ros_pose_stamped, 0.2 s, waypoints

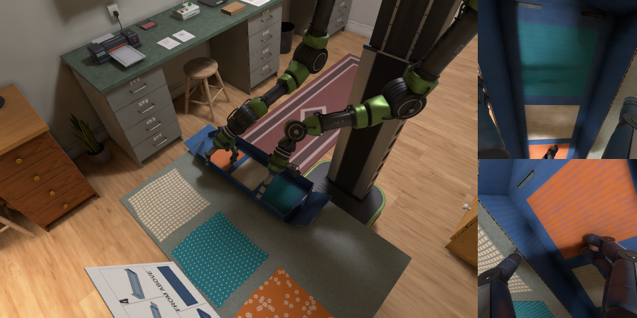R 583 -303 31, 22 -9 -97, -89 38 -24, 87, tips 0 -55 146, 12 52 145, -12 45 147. L 518 -58 44, 9 0 -100, 99 6 9, 126, tips 0 103 127, 12 -102 129, -12 -102 128. Base. Camera 1009 341 950, -41 -50 -77, -72 69 -7
right_pose: {position: {x: 0.5826, y: -0.3034, z: 0.0305}, orientation: {x: -0.546, y: 0.829, z: -0.100, w: 0.067}}
right_gripper: {position: 0.0868}
right_thumb: {thumb_x: 0.0000, thumb_y: -0.0554, thumb_z: 0.1457}
right_index: {index_x: 0.0115, index_y: 0.0519, index_z: 0.1453}
right_middle: {middle_x: -0.0115, middle_y: 0.0450, middle_z: 0.1469}
left_pose: {position: {x: 0.5177, y: -0.0580, z: 0.0438}, orientation: {x: 0.686, y: 0.726, z: 0.030, w: 0.032}}
left_gripper: {position: 0.1261}
left_thumb: {thumb_x: 0.0000, thumb_y: 0.1033, thumb_z: 0.1269}
left_index: {index_x: 0.0115, index_y: -0.1017, index_z: 0.1289}
left_middle: {middle_x: -0.0115, middle_y: -0.1025, middle_z: 0.1284}
base: {forward: 0.0000, left: 0.0000, turn_left: 0.000}

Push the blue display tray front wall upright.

right_pose: {position: {x: 0.5781, y: -0.3070, z: 0.0200}, orientation: {x: -0.542, y: 0.830, z: -0.111, w: 0.074}}
right_gripper: {position: 0.0890}
right_thumb: {thumb_x: 0.0000, thumb_y: -0.0525, thumb_z: 0.1460}
right_index: {index_x: 0.0115, index_y: 0.0528, index_z: 0.1471}
right_middle: {middle_x: -0.0115, middle_y: 0.0523, middle_z: 0.1471}
left_pose: {position: {x: 0.5191, y: -0.0589, z: 0.0382}, orientation: {x: 0.687, y: 0.726, z: 0.012, w: 0.012}}
left_thumb: {thumb_x: 0.0000, thumb_y: 0.1026, thumb_z: 0.1272}
left_index: {index_x: 0.0115, index_y: -0.1013, index_z: 0.1287}
left_middle: {middle_x: -0.0115, middle_y: -0.1026, middle_z: 0.1281}
